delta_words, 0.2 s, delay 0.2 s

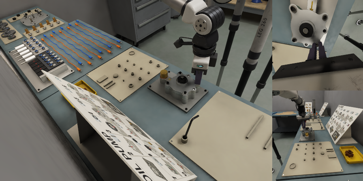R 172 462 485, 0 100 0, 36 0 93, 9. Base. Camera 527, -9 71 70, 99 13 0

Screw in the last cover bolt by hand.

R right 1 tipaway 0 open 6
